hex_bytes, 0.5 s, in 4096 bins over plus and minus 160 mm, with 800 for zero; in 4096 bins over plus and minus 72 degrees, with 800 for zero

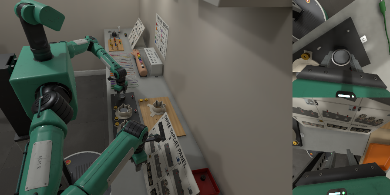R -22 702 419, 0 100 0, 48 0 -88, 36. L -162 870 1096, 0 100 0, 48 0 87, 57. Base. Camera 900, 2 62 78, 100 -3 0

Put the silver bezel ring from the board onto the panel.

800800800800800800AB68097F9897800800800933800800800
